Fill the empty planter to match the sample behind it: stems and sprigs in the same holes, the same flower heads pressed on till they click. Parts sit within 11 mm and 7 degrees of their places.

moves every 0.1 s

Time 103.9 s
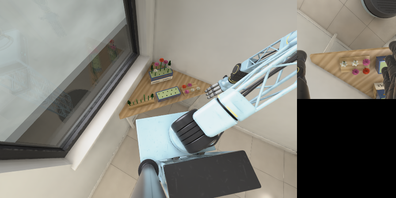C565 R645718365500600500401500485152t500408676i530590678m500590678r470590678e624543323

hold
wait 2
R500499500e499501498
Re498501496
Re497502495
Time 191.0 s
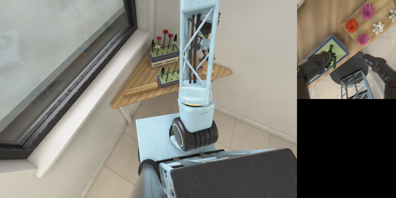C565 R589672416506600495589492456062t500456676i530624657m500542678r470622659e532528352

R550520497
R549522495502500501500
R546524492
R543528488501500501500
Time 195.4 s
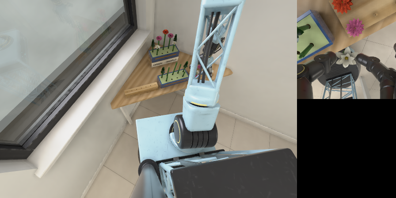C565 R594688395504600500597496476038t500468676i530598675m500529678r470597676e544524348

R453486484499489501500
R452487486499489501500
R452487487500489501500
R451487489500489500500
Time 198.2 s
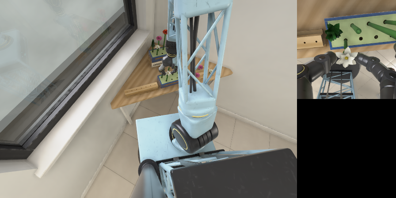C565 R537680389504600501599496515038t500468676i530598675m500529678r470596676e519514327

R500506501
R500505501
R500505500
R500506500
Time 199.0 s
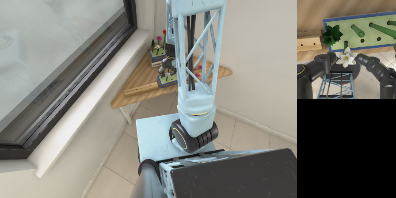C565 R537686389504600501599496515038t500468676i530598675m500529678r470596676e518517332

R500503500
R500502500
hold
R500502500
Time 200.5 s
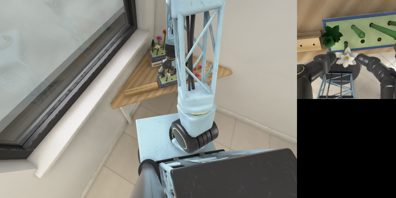C565 R537687389504600501599496515041t500467676i530598675m500531678r470596676e518517333

Rt500499500
Rt500499500m500501500
Rt500497500m500502500
Rt500495500m500504500
Rt500496500i500502499r500502499
Rt500498500i500514492r500515492
R500499500t500499500i500520487r500520487
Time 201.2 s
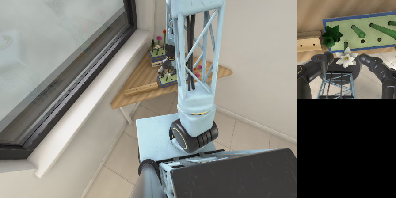C565 R537687389504600501599496515049t500462676i530602673m500535678r470601674e518517333

R500493500t500496500i500518488m500504500r500518487
R502486500t500493500i500513490m500507500r500510492
R510480498500499500500t500494500i500508493
R521479497499498500500
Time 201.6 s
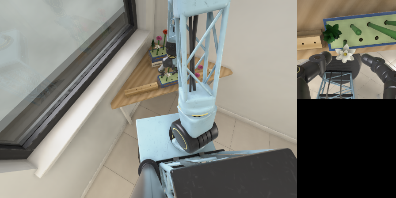C565 R538683389504600501599496515058t500458676i530621661m500539678r470614666e520515328

R535484499499496500500i500503497r500506495
R547493501500495500500i500505496
R552501504500495500500r500505496
R553506505500495500500r500505496
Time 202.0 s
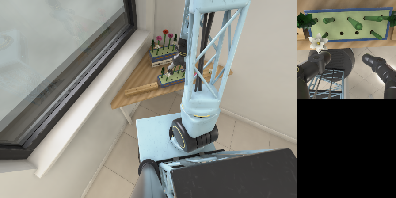C565 R556678389503600501597497522062t500456676i530624658m500542678r470618663e529513328

R553509507500494500500i500501499r500505496
R552510509500493499500r500504496
R552511511500493499500r500503497
R551512512500493500500
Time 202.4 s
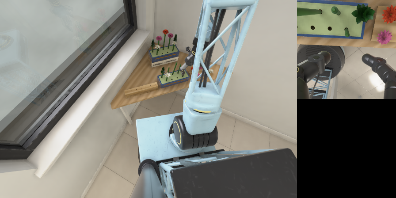C565 R575681392503600501595497530062t500456676i530625657m500542678r470623659e542517337

R551513512500493500500
R551513513500493499500
R549513515501494499500
R549514516501494500500
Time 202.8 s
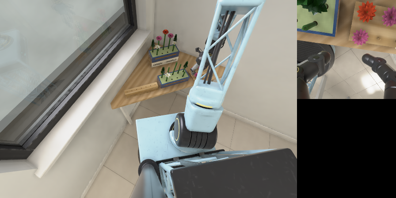C565 R600687398503600501591497541062t500456676i530625657m500542678r470624657e556523346

R549515517501493500500
R548515518501493499500
R547514520501494499500
R547514521500495500500
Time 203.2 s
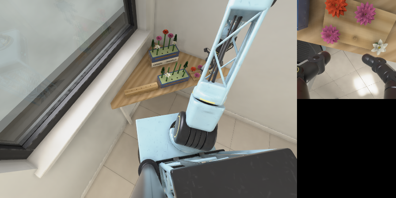C565 R618693404503600501587497549062t500456676i530625657m500542678r470624657e570533354

R544513521500496500500
R538512521501496499500
R527508519501497499500
R518506515
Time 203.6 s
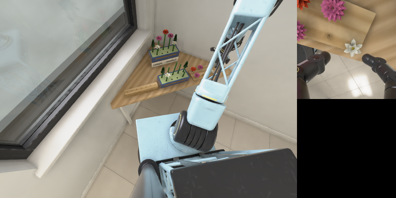C565 R637699414503600501583497555062t500456676i530625657m500542678r470624657e581542360

R509503508
R503501502
hold
R499500500501499500500
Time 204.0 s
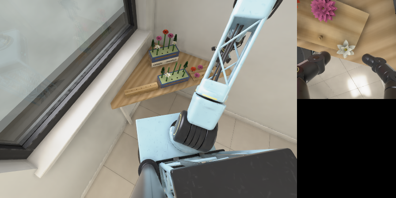C565 R639700416503600501583497555062t500456676i530625657m500542678r470624657e582544361

hold
hold
R500505500500503500500t500501500m500499500
R501511500500505500500m500498500
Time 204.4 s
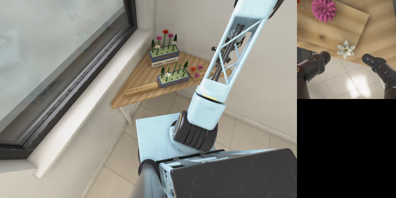C565 R639700416503600502584497555062t500456676i530625657m500542678r470624657e583545361

R501517500500504500500t500504499i500497502m500494499r500498502
R500517500t500503500i500499500m500498500r500501500
R499513499t500505500i500501499m500496500
R500509499m500496501
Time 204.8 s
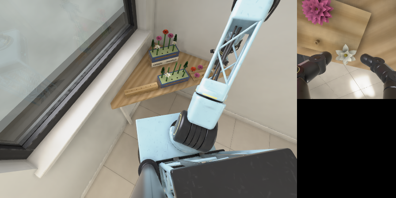C565 R639706416503600502586497552056t500459675i530623658m500538678r470625657e584549364

R500505500t500504500
R500503500t500504500m500495500
Rt500504500m500495500
Rt500504500m500495500
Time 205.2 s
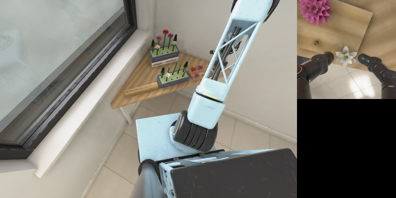C565 R639709416503600502585497552045t500464676i530625656m500532678r470624658e585550364

Rt500504500m500495500
Rt500504500m500495500
Rt500502500i500499501m500495499r500500499
Rt500505499i500493506m500490497r500497503
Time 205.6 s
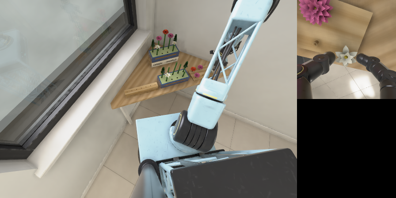C565 R639709416503600502585497552041t500466676i530625657m500530679r470623658e585550364

Rt500508498m500486496r500493506
Ri500492506m500487496r500492507
Rt500510498i500492506m500486496r500491507
Ri500492506r500492506
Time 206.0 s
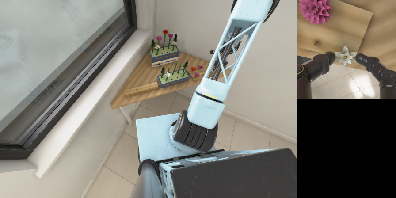C565 R639709416503600502585497552039t500466676i530616664m500528678r470614666e585550364

Ri500492505r500495503
Ri500492505r500497502
Ri500492505
Ri500492505
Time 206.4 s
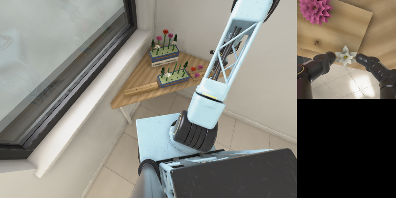C565 R639709416503600502585497552039t500467676i530606670m500528678r470606672e585550364

Ri500492505
Ri500493504
hold
hold
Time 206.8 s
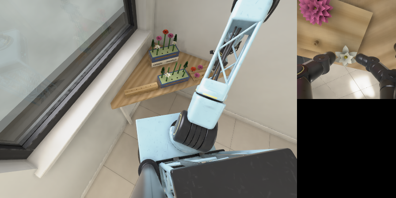C565 R639709416503600502585497552039t500467676i530598675m500528678r470606672e585550364

R500495500
R498489500
R491483498500501500500
R482479495500502500500
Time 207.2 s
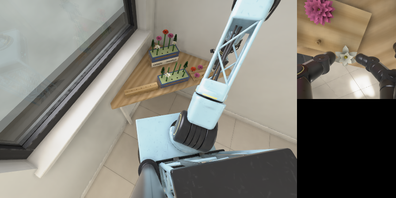C565 R638705416503600502586497551039t500467676i530597676m500528678r470606672e582547363

R470477491500504500500
R461476488500505500500
R455477487499505500500
R455478487499506500500
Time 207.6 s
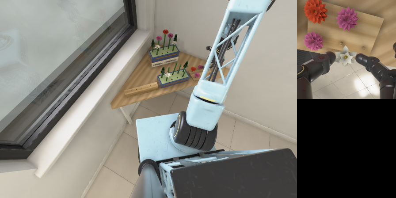C565 R623695411503600502589496546039t500467676i530597676m500528678r470606672e571536357

R455478487499507500500
R454478487499507500500
R454479487499507500500
R454480487499507500500
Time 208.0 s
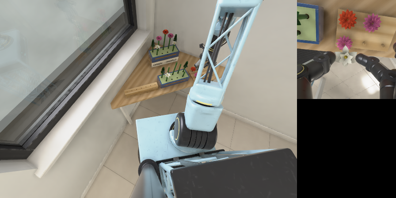C565 R606687407504600502593496537039t500467676i530597676m500528678r470606672e555526349

R454480487499507501500
R454480487499506501500
R457483487499505500500
R462486488499504500500
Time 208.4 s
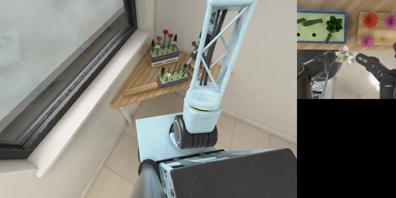C565 R584677401504600501596496527039t500467676i530597676m500528678r470606672e542518339

R470491491500503501500
R480496495500502501500
R489499497
hold
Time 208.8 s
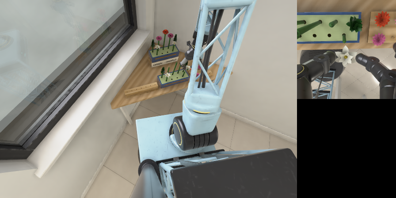C565 R575675398504600501597496524039t500467676i530597676m500528678r470606672e538515334

hold
hold
hold
R500502501
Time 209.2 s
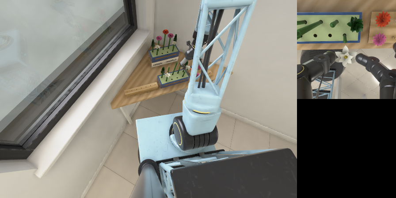C565 R575675398503600501597497524039t500467676i530597676m500528678r470606672e538515334

R499504503
R499505504
R499505503
R499505502
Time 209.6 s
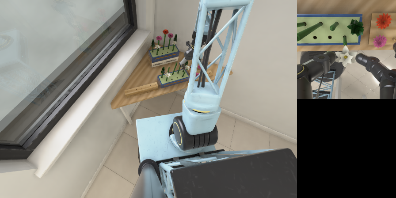C565 R574676399503600501597497524039t500467676i530597676m500528678r470606672e538516336

R500505502
R500505502
R500505502
R499505502
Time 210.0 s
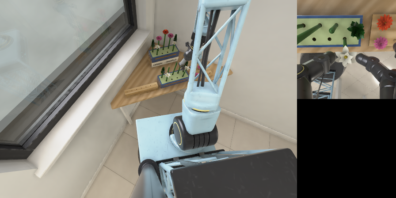C565 R574679400503600501597497524039t500467676i530597676m500528678r470606672e538518338

R499506501
R500506500
R500506500
R500506500
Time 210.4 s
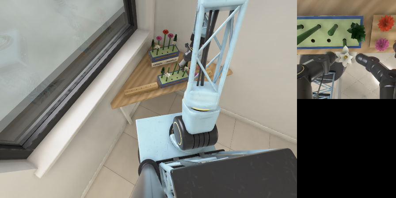C565 R574682400503600501597497524039t500467676i530597676m500528678r470606672e538519340

R500505500
R500505500
R500505500
R500506500
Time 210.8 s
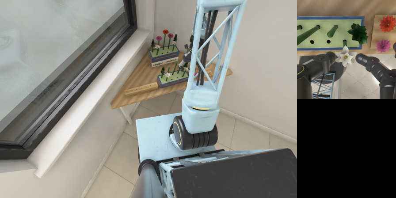C565 R574684401503600501597497524039t500467676i530597676m500528678r470606672e538520342

R500506500
R500504500
R500502500
R500502500
